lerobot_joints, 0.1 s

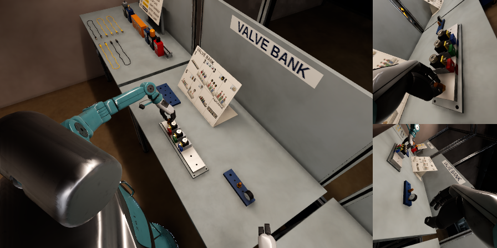R joints 7 28 8 111 71 -63 -60, 481 -260 172, 50 18 -85, 45 78 44, 30, tips 15 24 125, 24 69 125, 6 69 125. L joints 22 51 -10 68 85 -70 -67, 457 463 59, 1 1 -100, -66 75 0, 3, tips 16 -39 123, 24 -64 125, 6 -51 124. Torso joints 410. Base. Camera 182 -229 977, 30 53 -79, 87 -49 0
{"right_j1.pos": 6.8, "right_j2.pos": 28.2, "right_j3.pos": 8.2, "right_j4.pos": 110.9, "right_j5.pos": 71.1, "right_j6.pos": -62.8, "right_j7.pos": -59.7, "right_grip.pos": 31, "right_thumb_x.pos": 15.1, "right_thumb_y.pos": 24.2, "right_thumb_z.pos": 124.8, "right_index_x.pos": 23.8, "right_index_y.pos": 69.1, "right_index_z.pos": 125.4, "right_middle_x.pos": 6.4, "right_middle_y.pos": 69.1, "right_middle_z.pos": 125.3, "left_j1.pos": 22.2, "left_j2.pos": 51.0, "left_j3.pos": -9.7, "left_j4.pos": 67.7, "left_j5.pos": 84.5, "left_j6.pos": -69.9, "left_j7.pos": -67.4, "left_grip.pos": 3, "left_thumb_x.pos": 16.1, "left_thumb_y.pos": -39.3, "left_thumb_z.pos": 123.3, "left_index_x.pos": 23.7, "left_index_y.pos": -63.5, "left_index_z.pos": 124.5, "left_middle_x.pos": 5.8, "left_middle_y.pos": -51.5, "left_middle_z.pos": 124.3, "t1.pos": 409.7, "forward.pos": 0.0, "left.pos": 0.0, "turn_left.pos": 0.0}

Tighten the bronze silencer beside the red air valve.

{"right_j1.pos": 6.8, "right_j2.pos": 28.2, "right_j3.pos": 8.2, "right_j4.pos": 111.0, "right_j5.pos": 71.1, "right_j6.pos": -62.8, "right_j7.pos": -59.7, "right_grip.pos": 31, "right_thumb_x.pos": 14.7, "right_thumb_y.pos": 24.0, "right_thumb_z.pos": 124.4, "right_index_x.pos": 23.5, "right_index_y.pos": 69.4, "right_index_z.pos": 125.6, "right_middle_x.pos": 6.4, "right_middle_y.pos": 69.1, "right_middle_z.pos": 125.2, "left_j1.pos": 22.3, "left_j2.pos": 51.0, "left_j3.pos": -9.7, "left_j4.pos": 67.6, "left_j5.pos": 84.5, "left_j6.pos": -70.1, "left_j7.pos": -67.5, "left_grip.pos": 0, "left_thumb_x.pos": 11.9, "left_thumb_y.pos": -50.9, "left_thumb_z.pos": 119.5, "left_index_x.pos": 22.7, "left_index_y.pos": -54.5, "left_index_z.pos": 121.5, "left_middle_x.pos": 5.9, "left_middle_y.pos": -45.2, "left_middle_z.pos": 121.1, "t1.pos": 409.6, "forward.pos": 0.0, "left.pos": 0.0, "turn_left.pos": 0.0}
